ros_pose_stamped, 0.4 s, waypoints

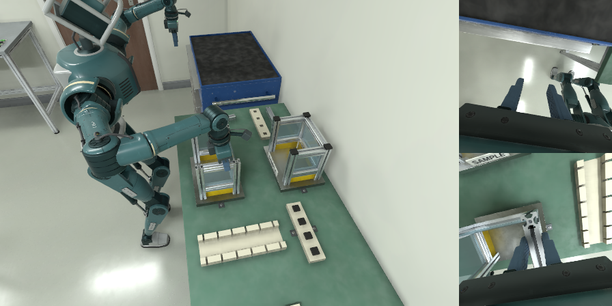R 473 -395 191, 14 1 -99, 6 -100 0, 25. L 313 467 261, 1 2 -100, -2 -100 -2, 43. Base. Camera 401 -970 857, 10 68 -73, 99 -14 0
right_pose: {position: {x: 0.4726, y: -0.3955, z: 0.1914}, orientation: {x: -0.997, y: -0.030, z: -0.069, w: 0.002}}
right_gripper: {position: 0.0247}
left_pose: {position: {x: 0.3125, y: 0.4672, z: 0.2606}, orientation: {x: -1.000, y: 0.008, z: -0.003, w: 0.008}}
left_gripper: {position: 0.0429}
base: {forward: 0.0000, left: 0.0000, turn_left: 0.000}

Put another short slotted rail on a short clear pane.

right_pose: {position: {x: 0.4717, y: -0.3953, z: 0.1884}, orientation: {x: -0.997, y: -0.030, z: -0.069, w: 0.002}}
right_gripper: {position: 0.0000}
left_pose: {position: {x: 0.3123, y: 0.4673, z: 0.2608}, orientation: {x: -1.000, y: 0.008, z: -0.003, w: 0.008}}
